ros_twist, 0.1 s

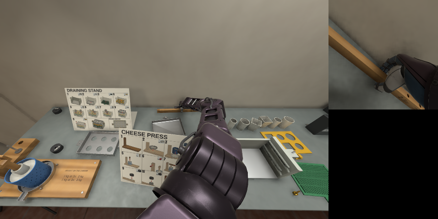R 353 -675 24, 4 -6 -100, 61 -79 7, 34, tips 13 16 105, 20 62 106, 5 62 105, -8 34 56, -18 33 50. Base. Head -55 45. Camera 97 -71 669, 41 -58 -71, -82 -58 0

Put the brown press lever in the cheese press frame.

twist: {linear: {x: 0.000, y: 0.000, z: 0.000}, angular: {x: 0.00, y: 0.00, z: 0.00}}
gripper: {position: 0.022}
thumb: {thumb_x: 0.000, thumb_y: 0.000, thumb_z: 0.000}
index: {index_x: 0.000, index_y: 0.000, index_z: 0.000}
middle: {middle_x: 0.000, middle_y: 0.000, middle_z: 0.000}
ring: {ring_x: 0.000, ring_y: 0.000, ring_z: 0.000}
little: {little_x: 0.000, little_y: 0.000, little_z: 0.000}
cmd_vel: {linear: {x: 0.000, y: 0.000}, angular: {z: 0.00}}
head: {pan: 0.00, tilt: 0.00}
